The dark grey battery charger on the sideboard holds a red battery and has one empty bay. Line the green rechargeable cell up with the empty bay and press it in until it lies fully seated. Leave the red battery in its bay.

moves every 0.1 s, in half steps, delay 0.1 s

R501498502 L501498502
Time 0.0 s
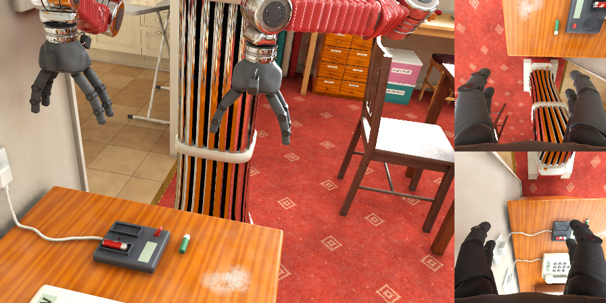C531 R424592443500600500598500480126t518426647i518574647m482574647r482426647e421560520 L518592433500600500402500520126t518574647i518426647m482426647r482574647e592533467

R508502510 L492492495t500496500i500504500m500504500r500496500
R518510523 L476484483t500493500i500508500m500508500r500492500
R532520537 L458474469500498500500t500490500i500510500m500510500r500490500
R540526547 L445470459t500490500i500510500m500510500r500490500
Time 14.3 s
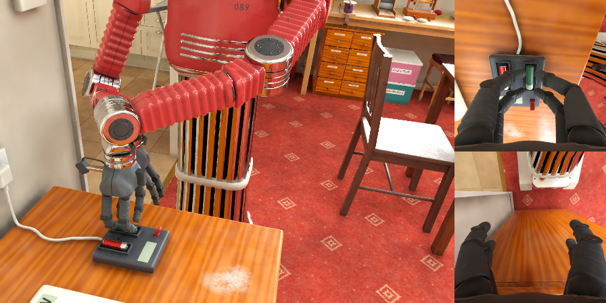C531 R447666469500600500598500480126t518426647i518574647m482574647r482426647e410620541 L455640413500600500518500598013t518514646i518485647m482486646r482514646e524564453

Lt500496500i500505500m500504500r500495500
Lt500496500i500504500m500504500r500495500
Lt500496500i500504500m500504500r500495500
Lt500496500i500505500m500504500r500495500
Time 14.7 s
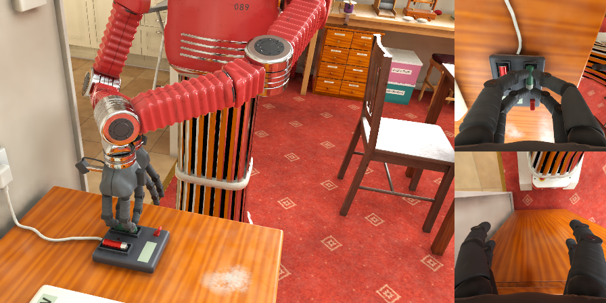C531 R447666469500600500598500480126t518426647i518574647m482574647r482426647e410620541 L455640413500600500518500598001t518508646i518491646m482491646r482508647e524564453

Lt500496500m500504500r500497500
L498498501t500498500i500503499m500503499r500496499
L498500501t500494497i500509496m500509496r500490495
L501502502t500490495i500515492m500515493r500484492
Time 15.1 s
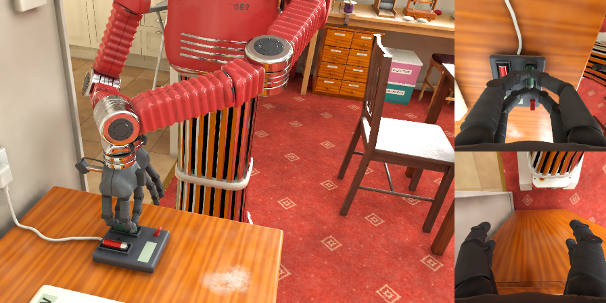C531 R447666469500600500598500480126t518426647i518574647m482574647r482426647e410620541 L455640412500600500518500598000t518506647i518493647m482493647r482506647e524564453

L501506502t500488494i500518491m500517492r500482491
L501508502m500517492
L501508502
hold
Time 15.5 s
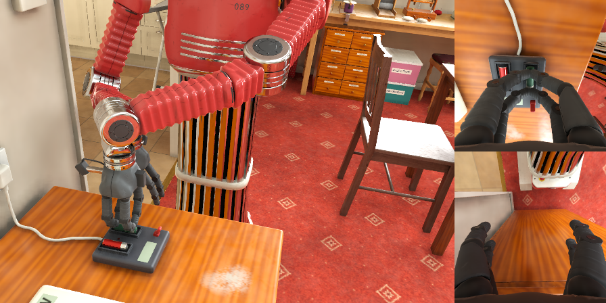C531 R447666469500600500598500480126t518426647i518574647m482574647r482426647e410620541 L455641412500600500518500598000t518505646i518495646m482494646r482504646e524564454

L501504502
L501500502
L501492502
L501484502
L501484502
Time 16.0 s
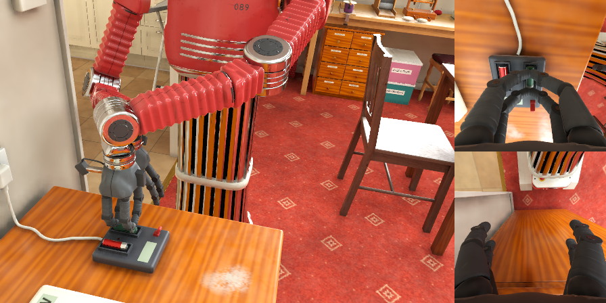C531 R447666469500600500598500480126t518426647i518574647m482574647r482426647e410620541 L455640412500600500518500598000t518505646i518495646m482494646r482504646e524564453

hold
hold
hold
L501472502t500493496i500511494m500512494r500488493
L503446503t500513501i500491500m500491500r500510500
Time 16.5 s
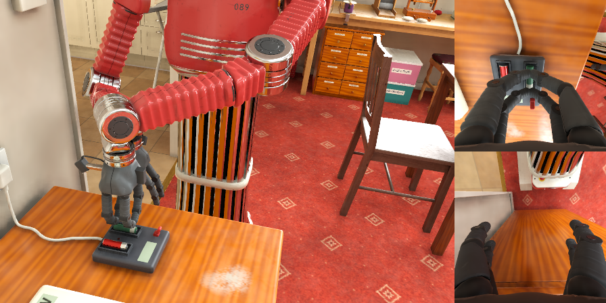C531 R447666469500600500598500480126t518426647i518574647m482574647r482426647e410620541 L455639413500600500518500598000t518505646i518495646m482494646r482504646e524563453

L511426511t500532502i500467502m500468502r500534502
L520424522t500537501i500458501m500460501r500542501e548478475
L532428537t500529499i500467500
L539440545
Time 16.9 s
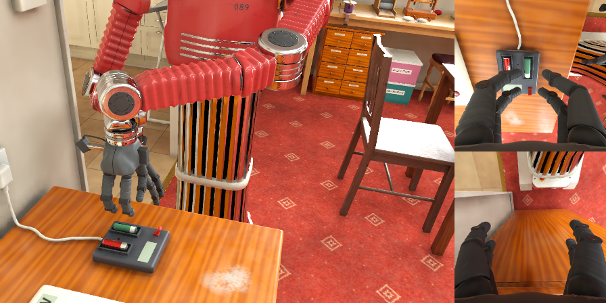C531 R447666469500600500598500480126t518426647i518574647m482574647r482426647e410620541 L457626415500600500518500598048t518533648i518469648m482469648r482530648e531558449

L538454543
L531466535
L517478521
hold
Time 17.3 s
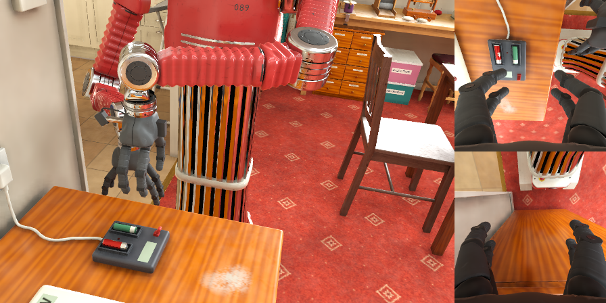C531 R447666469500600500598500480126t518426647i518574647m482574647r482426647e410620541 L464617423500600499518501598078t518547647i518453647m482453647r482547647e544556445

hold
hold
hold
hold
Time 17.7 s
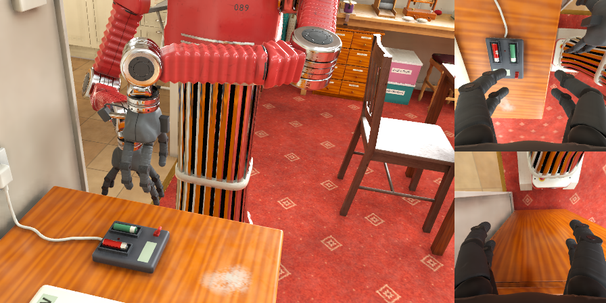C531 R447666469500600500598500480126t518426647i518574647m482574647r482426647e410620541 L465616424500600500518500598079t518548647i518453647m482453647r482547647e544555445

hold
hold
hold
hold
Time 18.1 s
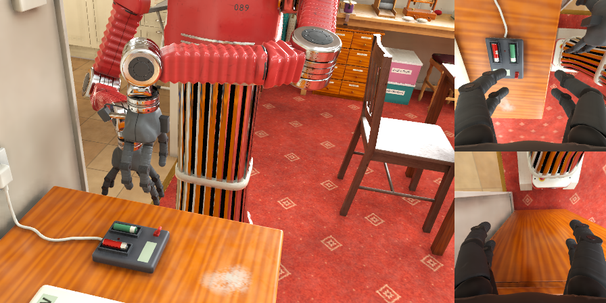C531 R447666469500600500598500480126t518426647i518574647m482574647r482426647e410620541 L465616424500600500518500598079t518548647i518453647m482453647r482547647e544555445

L501496502
hold
hold
hold
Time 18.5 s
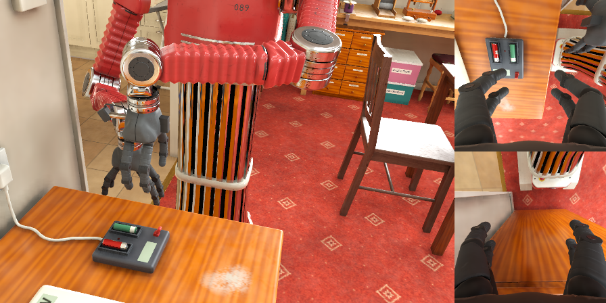C531 R447666469500600500598500480126t518426647i518574647m482574647r482426647e410620541 L465616424500600500518500598079t518548647i518453647m482453647r482547647e544555445

done
